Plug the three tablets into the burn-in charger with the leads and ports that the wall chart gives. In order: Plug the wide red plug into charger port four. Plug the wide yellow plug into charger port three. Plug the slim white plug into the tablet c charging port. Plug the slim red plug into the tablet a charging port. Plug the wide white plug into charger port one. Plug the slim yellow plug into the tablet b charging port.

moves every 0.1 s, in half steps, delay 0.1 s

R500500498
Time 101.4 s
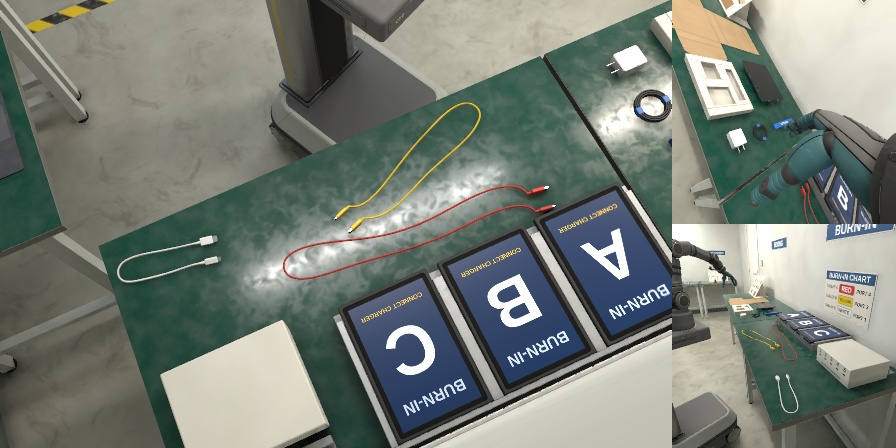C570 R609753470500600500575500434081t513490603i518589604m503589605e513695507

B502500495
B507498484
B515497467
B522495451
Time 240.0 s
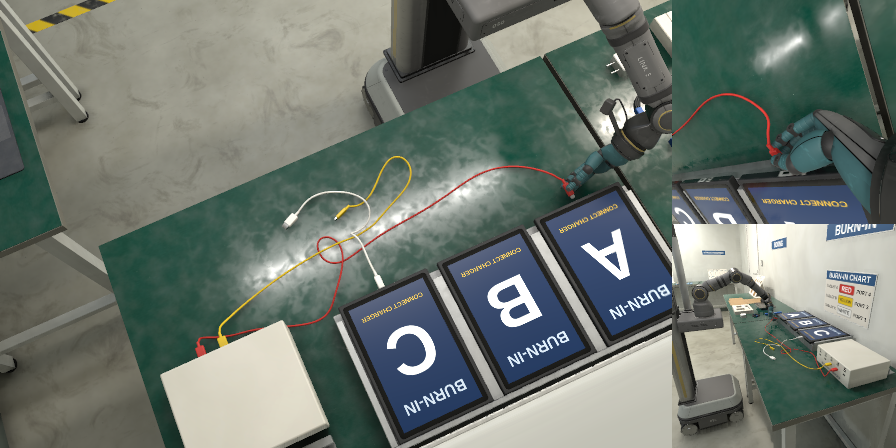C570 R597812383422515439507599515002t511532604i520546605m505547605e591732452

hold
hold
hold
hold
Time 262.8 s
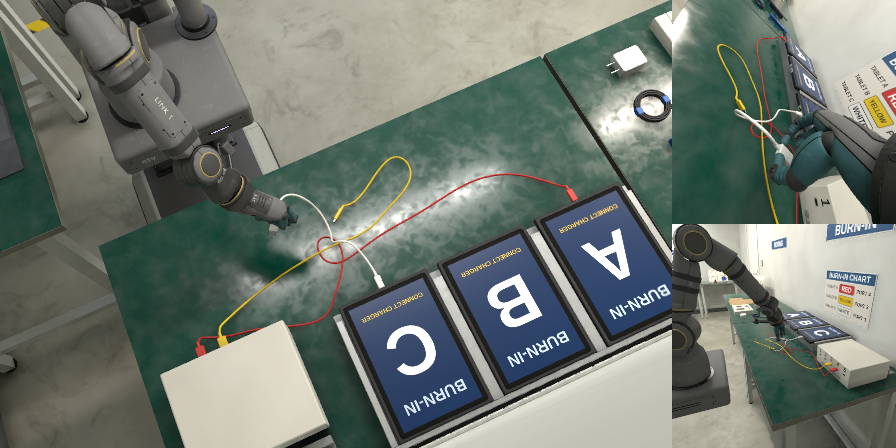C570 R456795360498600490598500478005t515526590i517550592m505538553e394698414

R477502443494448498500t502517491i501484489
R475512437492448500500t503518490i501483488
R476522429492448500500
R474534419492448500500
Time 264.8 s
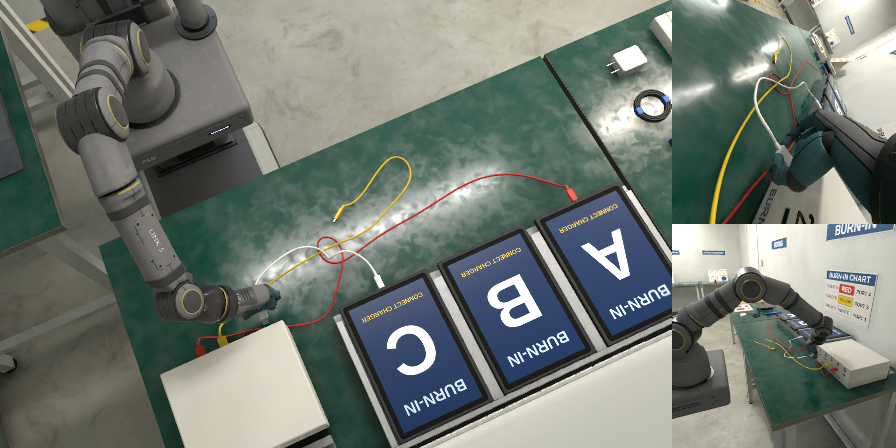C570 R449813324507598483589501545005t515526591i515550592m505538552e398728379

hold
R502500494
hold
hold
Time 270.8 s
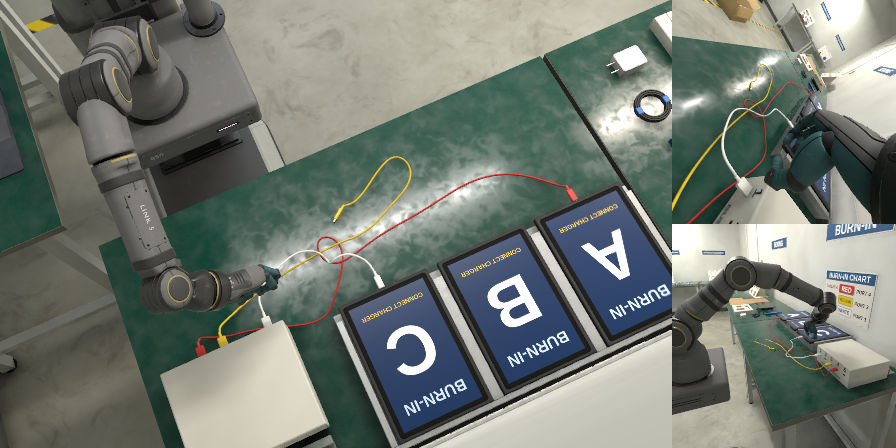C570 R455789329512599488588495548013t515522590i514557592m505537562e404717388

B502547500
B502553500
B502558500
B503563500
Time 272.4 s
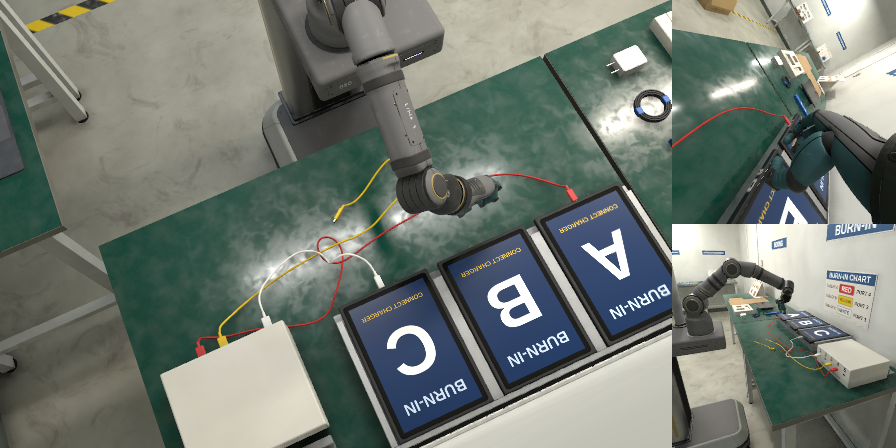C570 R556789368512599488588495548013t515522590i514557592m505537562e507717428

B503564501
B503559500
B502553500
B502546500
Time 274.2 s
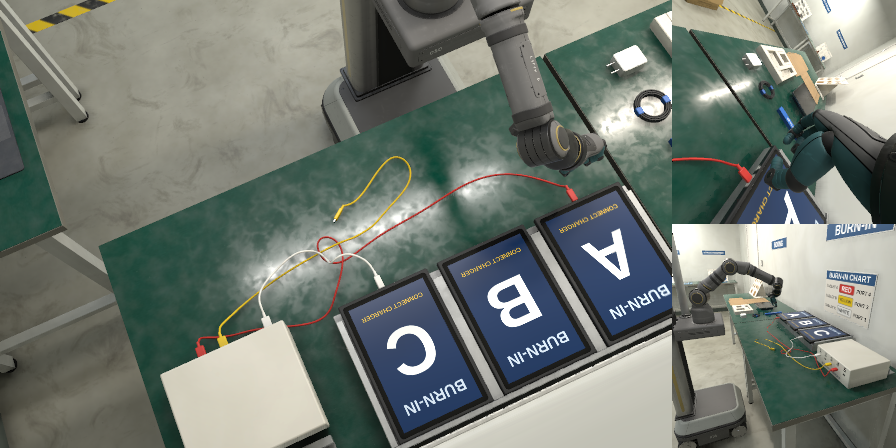C570 R596789384512599488588495548017t515519593i514561596m505536566e544717443

Rt499474508i504525505m501545535
Ri505514500m501544519
Rt498491499m501527504
Rt499496499m500513500
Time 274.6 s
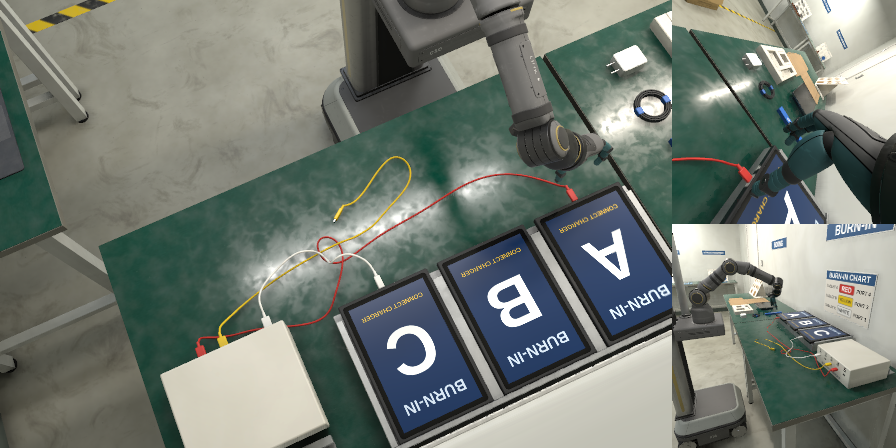C570 R596789384512599488588495548080t514492604i518588605m505581606e544717443

Rm500506499
hold
R482500499500506500500t500509501i501495501m500496499
R446500495498516500500t500511501i500490501m500489500
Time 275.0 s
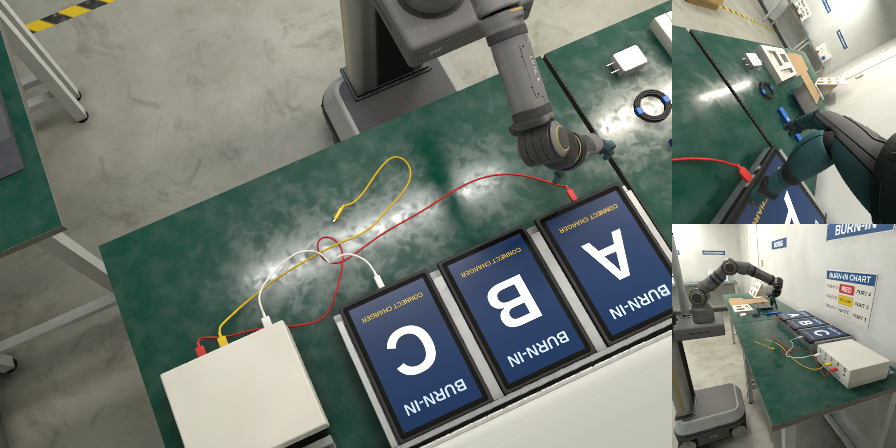C570 R596789384512599488588495548081t513490603i520589604m505590605e544717443

R408500491498528502500t500512501i500488501m500488500
R376498489498538502500t500512500i500489500m500488500
R358500488498542504500t499512500i500490500m500488500
R348500488498542504500t499512500i500490500m500488500
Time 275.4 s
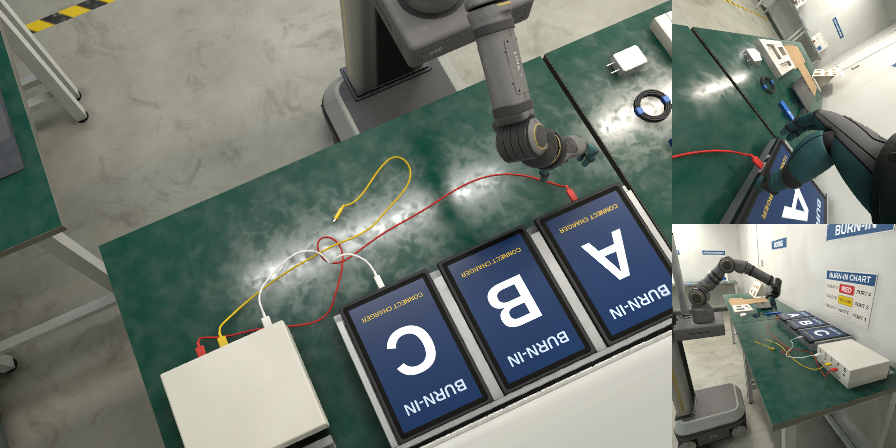C570 R584789382510598486593496536058t513504605i520575606m505576605e539712447

R346504488498540504500t500513500i500490500m500488500
R346506488498536502500t500512500i500489500m500488500
R346510488498536502500t501500500i500497500m500498500e451488517
R348512488498534502500t500504499i500497499m500497499
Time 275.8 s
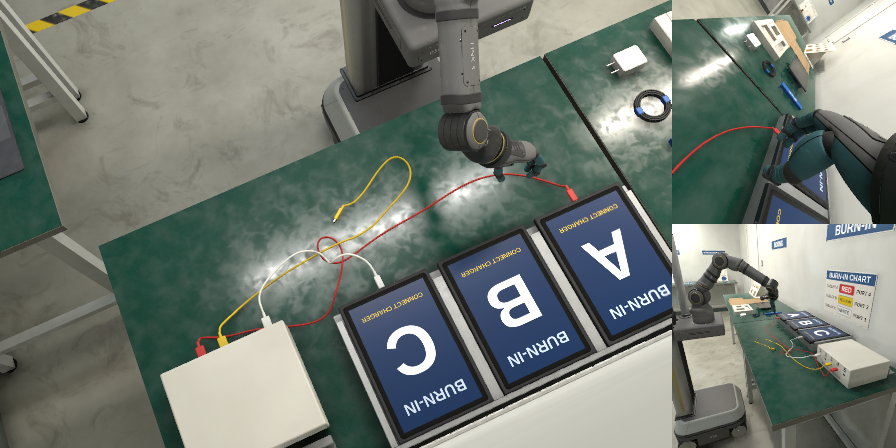C570 R561790380505598483599497516031t513518605i520563606m505562605e532709451

R348514488498534502500t500502500i500495500m500496500
R348516488498532502500t500503499i500496499m500497499
R348520488498532504500t501507498i500495499m500496499
R348524488498532504500t500502500i500498500m500498500
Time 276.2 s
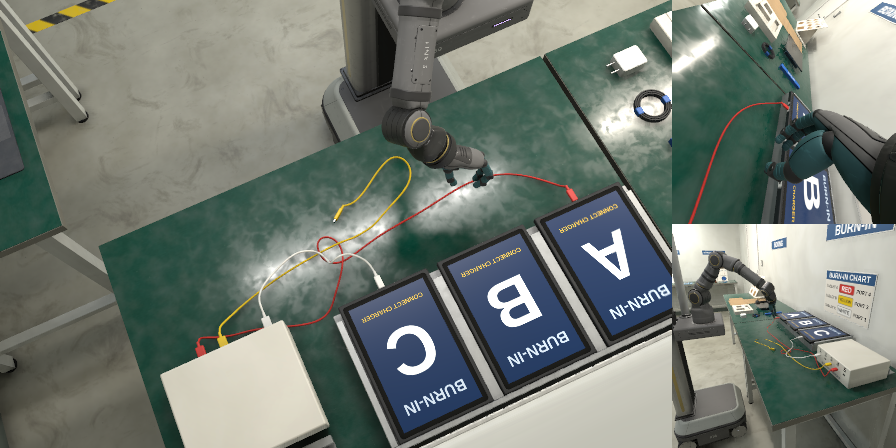C570 R539792379502598481600498499026t513520604i520558605m505559605e525709451

R350528488498532504500t500504500i500498500m500498500
R350532488498534502500t499497501i500501501m500500501
R350536488498534502500t500501500i500499500m500499500
R350542488496536504500t500498500i500501500m500500501e443538485
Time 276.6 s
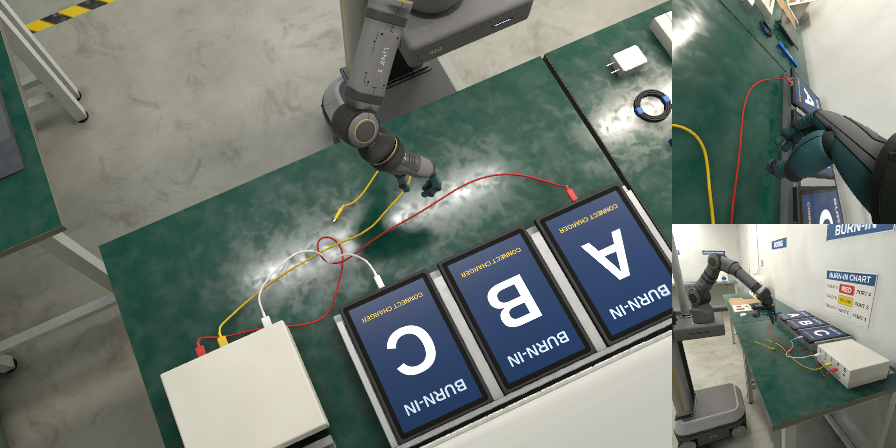C570 R516796377497598480598499482022t513523604i520557605m505557605e518713449

R354548488496538504500e441542485
R360556489496540504500e441544487
R374562489498540504500
R396570492498534502500
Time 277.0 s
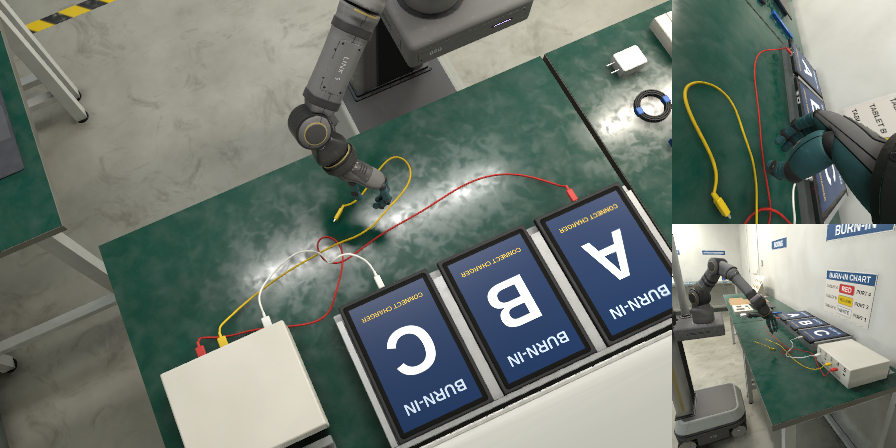C570 R495803375492598480593500464023t513521604i520558605m505557606e510719447

R424564494498526502500i500499500
R456546498
R478524499
hold
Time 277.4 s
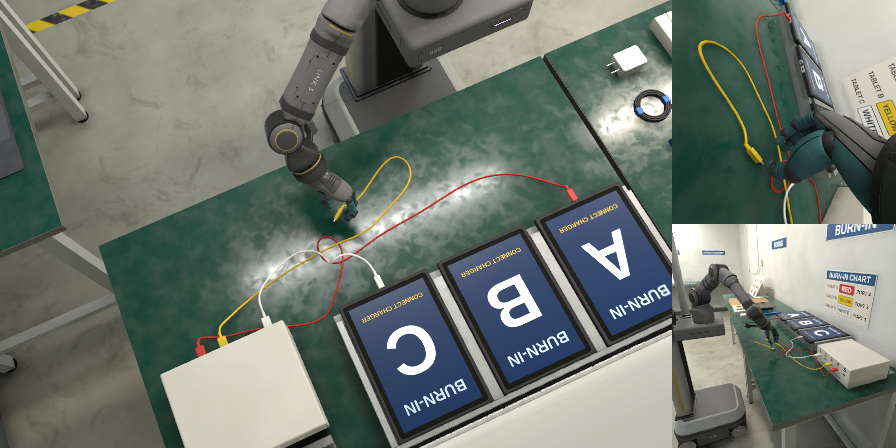C570 R483812374489597480588500452023t513521604i520557605m505557606e505725445

hold
hold
hold
R510514509500500502500m500499499
R515528515498502502500t500503500i500499500m500497499
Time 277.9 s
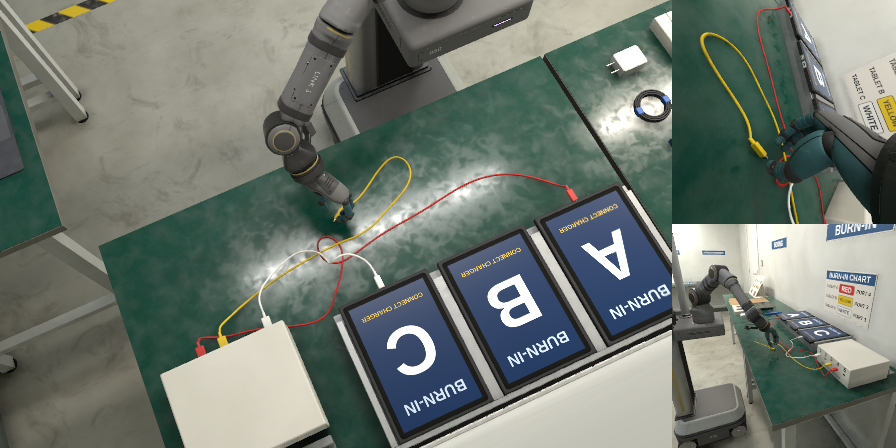C570 R482813374488597480587500451023t513521604i520557605m505557606e505725445

R515538515t500501500m500498499
R511538511t500501500
R506534504t500505499i500497499m500497499
R502526502t500503500i500496500m500497500
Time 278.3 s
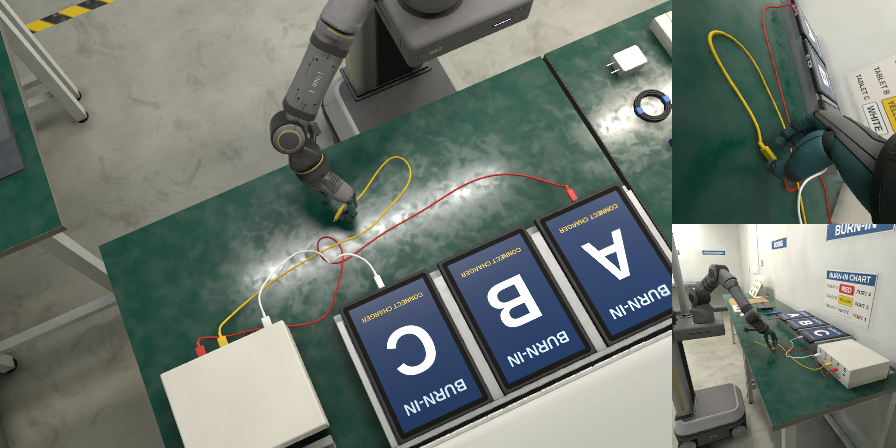C570 R484818376487597479587501450020t513523604i520556605m505555605e505725445

R502518500t500503501
Rt500502501
R500508500t500502500
Rt500509497i500496499m500496499
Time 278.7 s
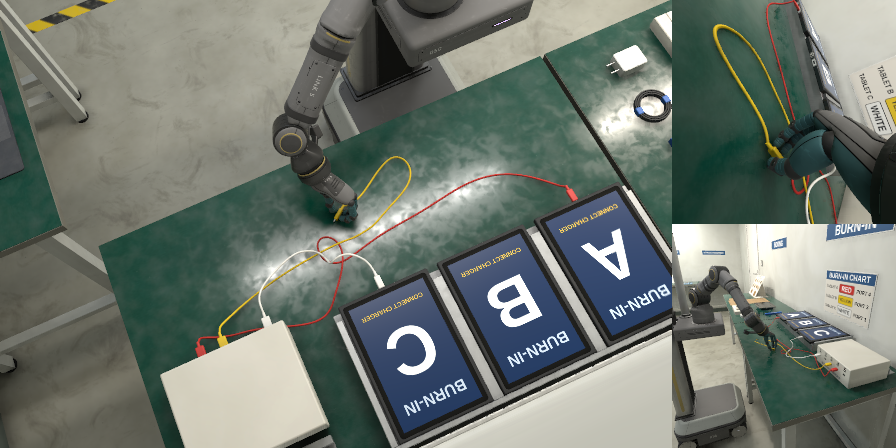C570 R485820376488597479587500450013t513526605i519552605m505552605e504726444

Rt501510497i500495499m500494499
Rt501512496i499494498m500494498
Rm500495498
Ri499494498m500495498
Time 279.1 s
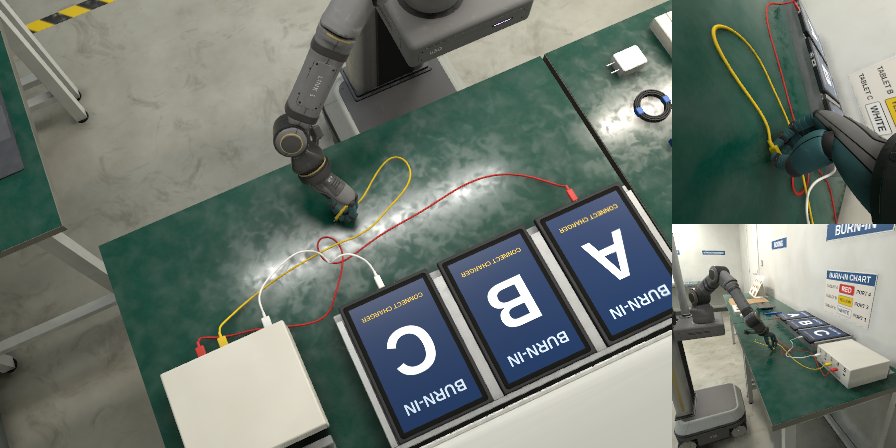C570 R485820376488597479587500450003t514534602i519550604m505548604e504726444

hold
R496502502
R496498502t500508497
R496492502
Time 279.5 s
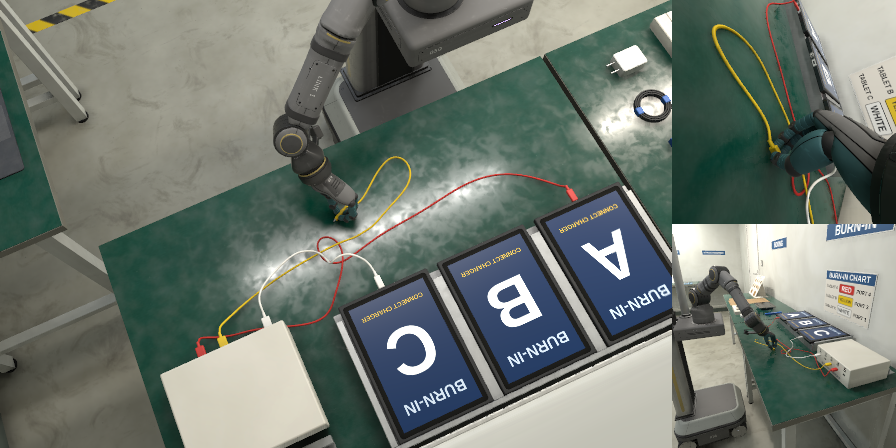C570 R485820376488597479587500450003t514533603i519550604m505548604e504726444

R498482502
R500468500t500506498i500496499
R502452498t500504499i500497500m500497499
R502438498
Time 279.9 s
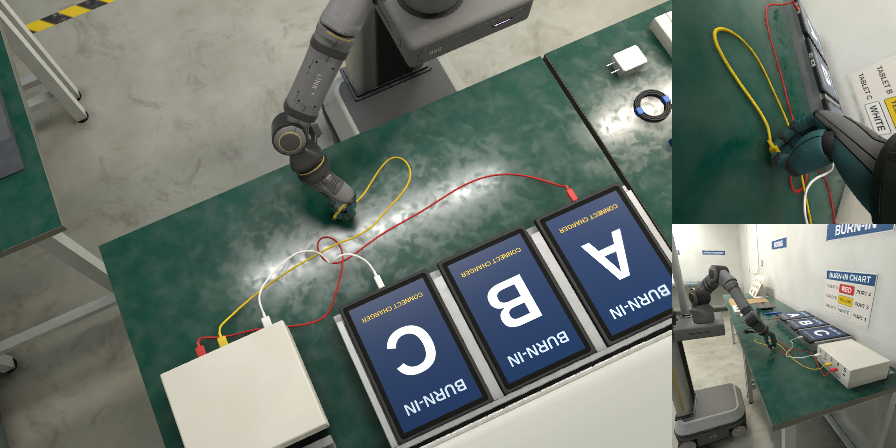C570 R484818376487597479587501450003t513533603i520549604m505548604e505724445

R500440498
R500456500t500506498i500496499m500496499
hold
hold
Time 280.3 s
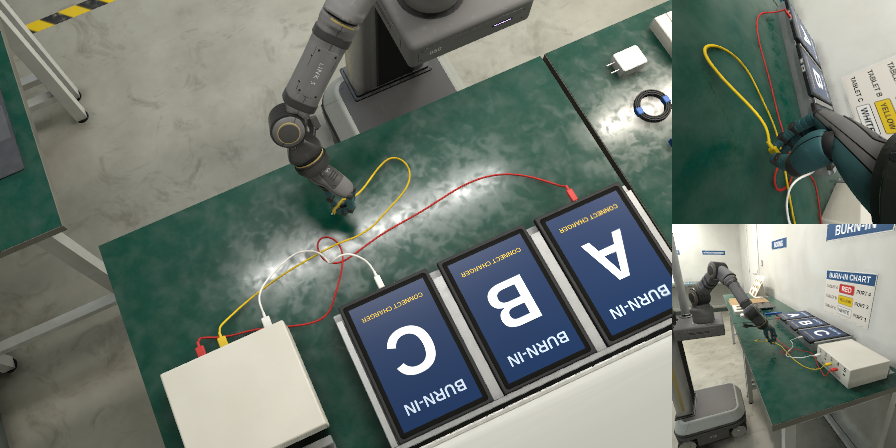C570 R484810376487597479587501450003t513532603i520548605m506548605e507721447

hold
hold
R506490502491496510500t501509497i499496499m499495498
R512482507481492521500t501510497
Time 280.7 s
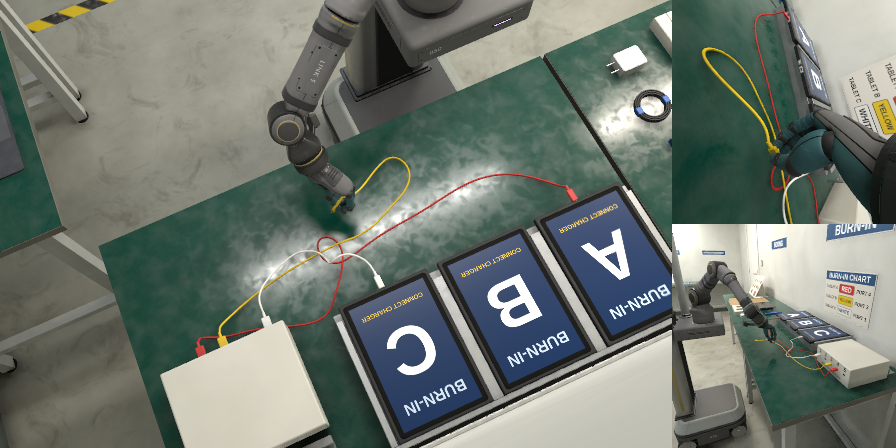C570 R484809376487597479587501450003t513532603i520548605m506548605e507720447

R517478511474488531500
R523478515470486538500i499495498m499494497e521444549
R529482518470484540500i499494498
R535482518472484545500t501510496
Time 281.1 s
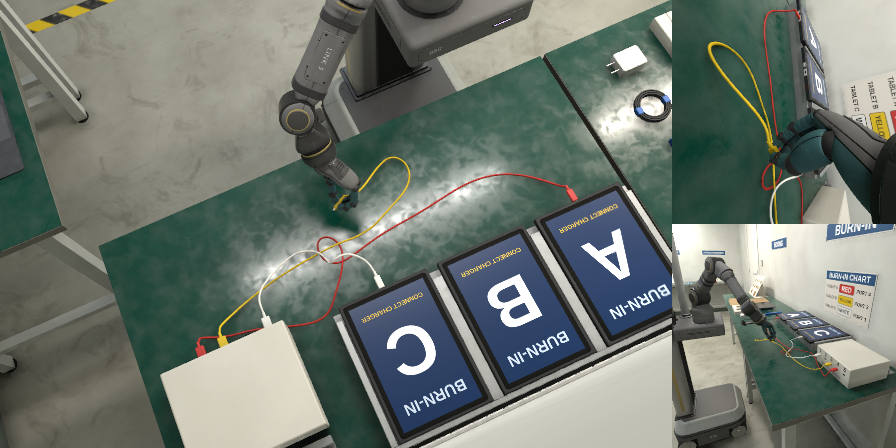C570 R486806377475591466589507455002t513533603i520548605m505547605e511713453

R543484518474484545500
R549486517475486547500
R555490517477486549500t501512496i499494498m500493497
R561492515481488549500t501510496m500494497
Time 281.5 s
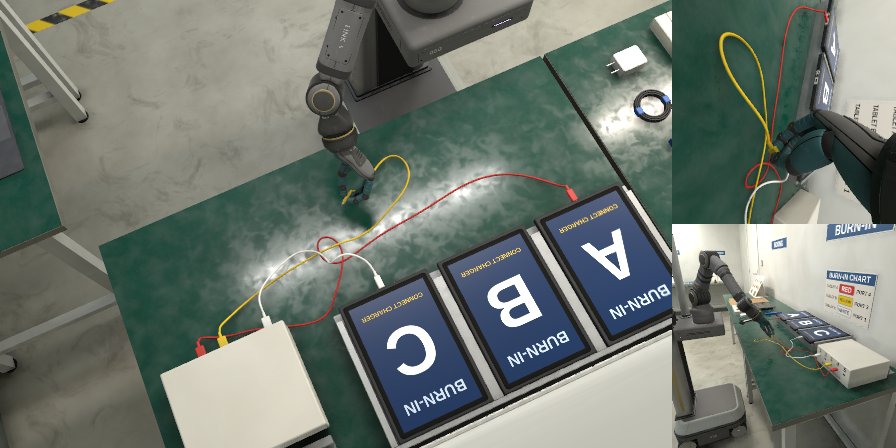C570 R492803379459577451589522459002t513533603i520548605m504547605e515706461

R565496515485488551500
R571498514489490552500
R575502512493490552500
R580504510497490552500
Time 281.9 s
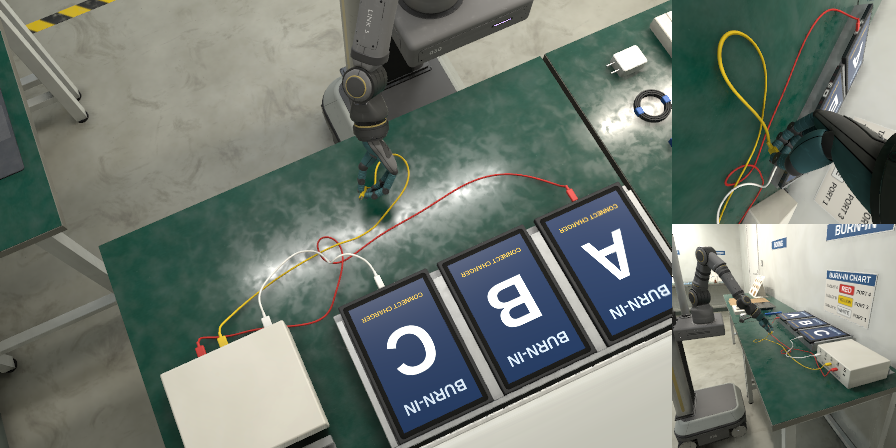C570 R501802381444560442583540462002t513533603i520548605m505547605e522702464

R580504504499490552500
R582504498501492552500t501512496
R582506494505492552500t501514495i498493498m500493497
R587506489507492554500t501516494i498492497m500492497
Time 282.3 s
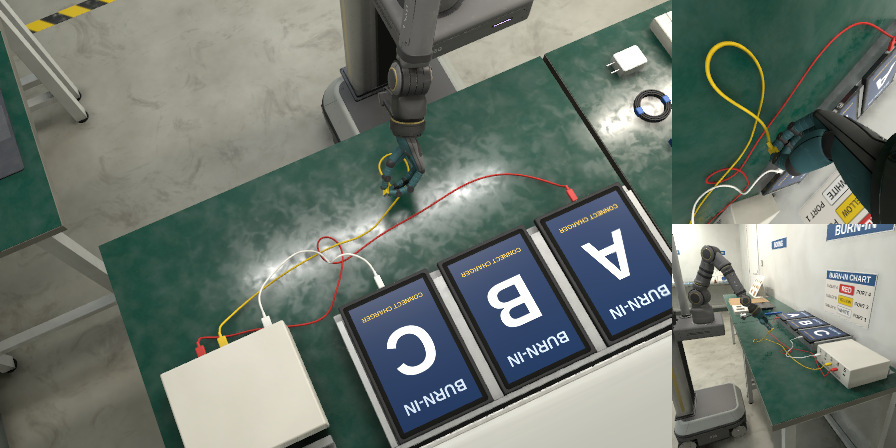C570 R513803381434544439572560465002t513533603i520548605m505547604e539702462

R587506485511492555500m500492496
R587504479511492555500t501516493i498491496m500491496
R587502475513492553500
R588502469515492551500i498492497
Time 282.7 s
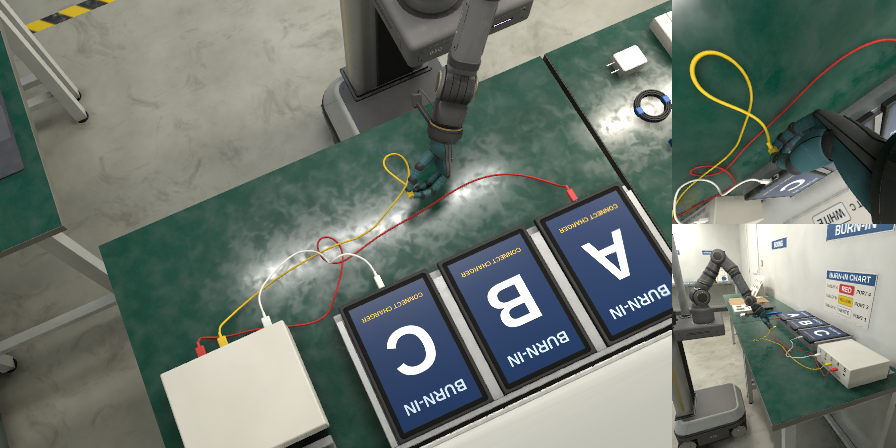C570 R524804380426529439554580473002t514533604i520548605m506547605e566711462

R586504467519492551500
R584508468521492549500t501515494i499492497m498492496e642658548
R576514470525492549500
R570516470528492548500t501516494m498491496
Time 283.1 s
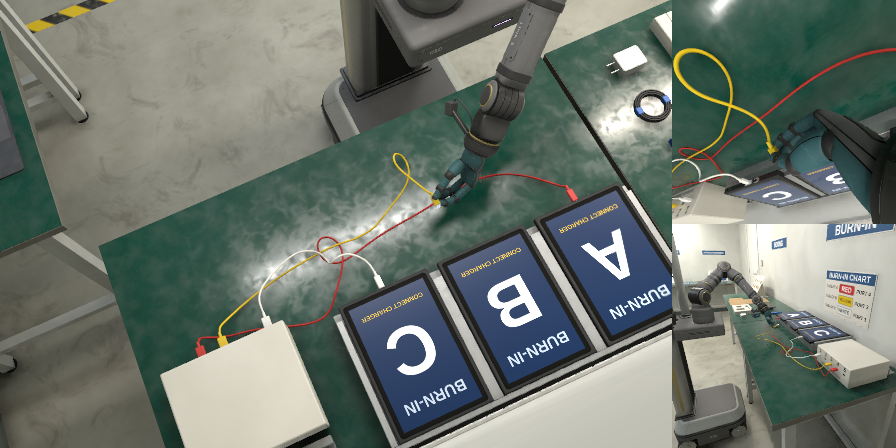C570 R536805375423516438532593483002t514533603i520548605m506547605e589732468

R562520469530492546500t501516493
R554520469532492544500
R550528467526494535500
R546536460521496527500
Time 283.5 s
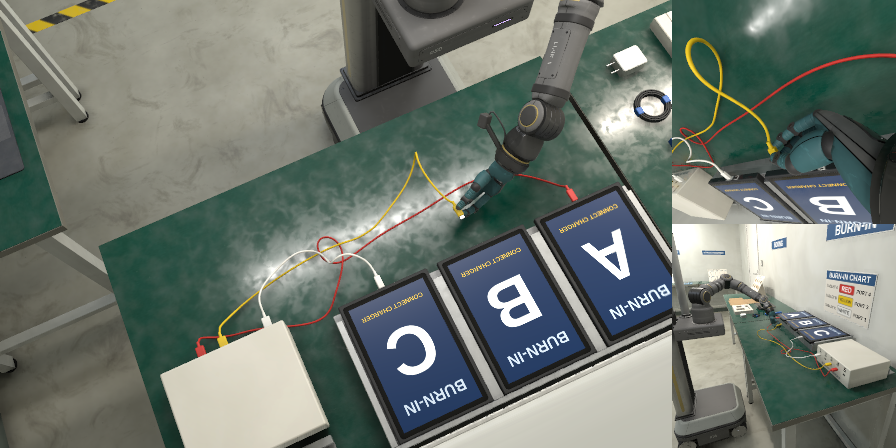C570 R546807371423507436510599499001t513533604i520548605m504547605e595748468

R538534464
R523524475
hold
Rt501515494
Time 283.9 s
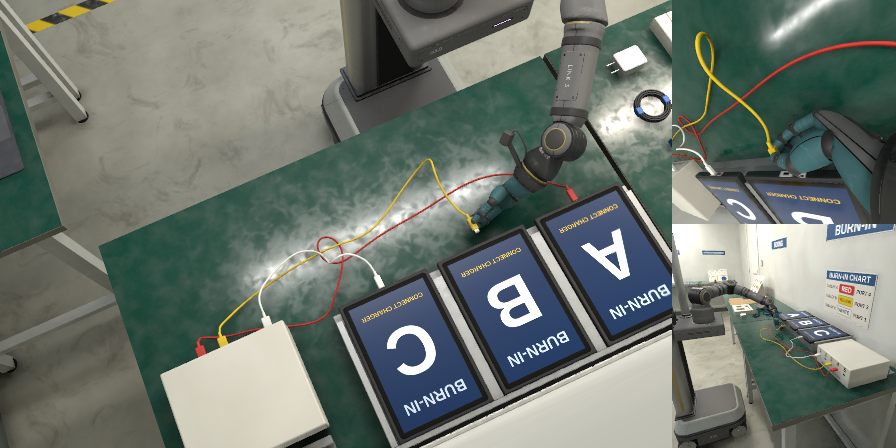C570 R551812366423504436501600506001t513533604i520548605m504547605e594755464

Rt501510496i499494498m501494497
hold
hold
R496500492506502496500
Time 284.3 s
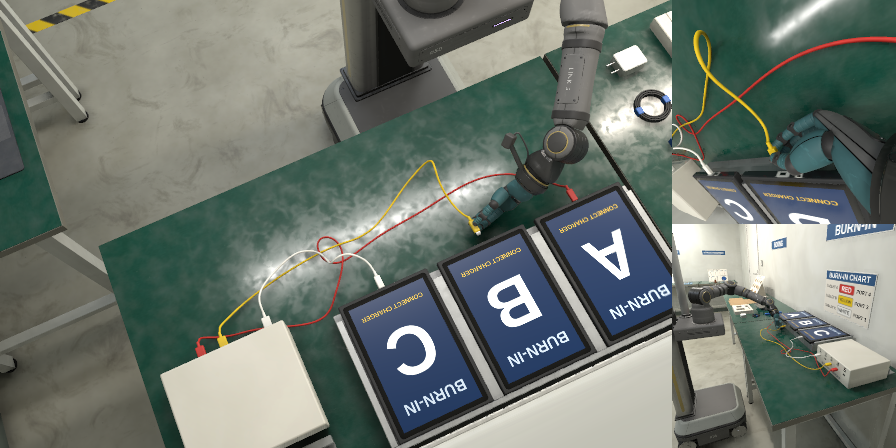C570 R552812366424505436501600506002t514533604i520548605m505547605e594755464

R495498480515504491500
R495496474517506489500
R497496474
hold
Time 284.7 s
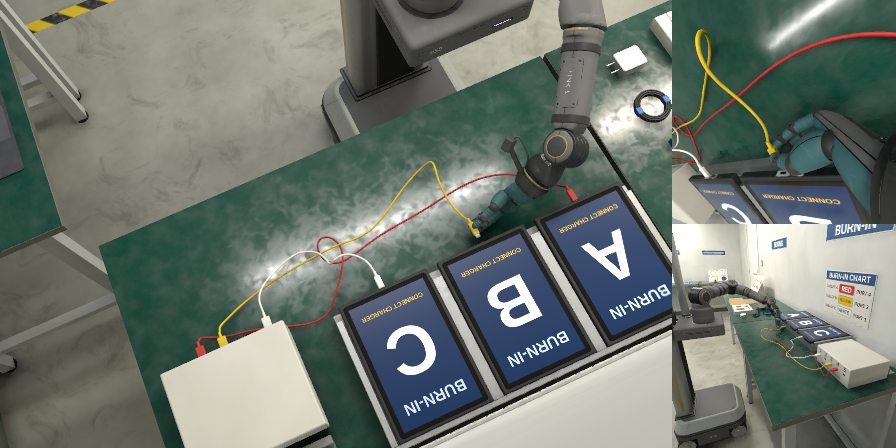C570 R551812363423511438504599512002t514533604i520548605m506547605e591753459

R501498490
hold
hold
hold
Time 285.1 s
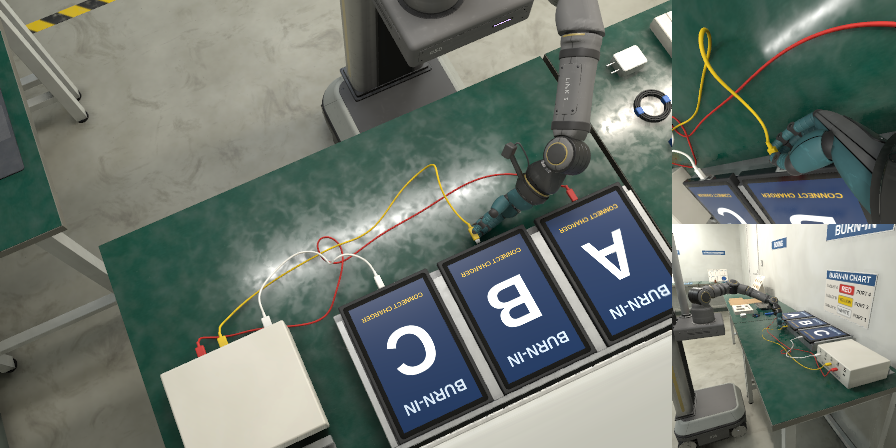C570 R551812362422513439506599514002t514533604i520548605m506547605e590753457

R500498498
R500498496
R500498492
R501498490
hold
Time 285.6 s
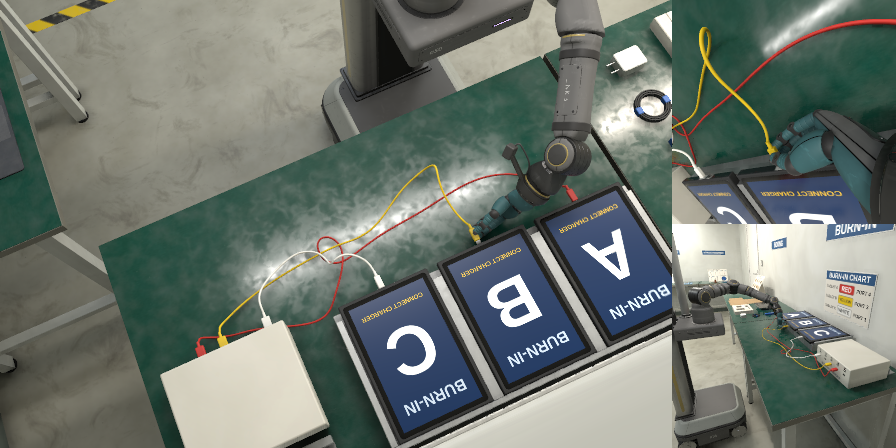C570 R552812361422513439506599514002t514533604i520548605m506547605e590753457

hold
R500500496t501513495i498493498m499493496
Rt501515494i498493497m499492495
Rt501517493i498492497m499491495
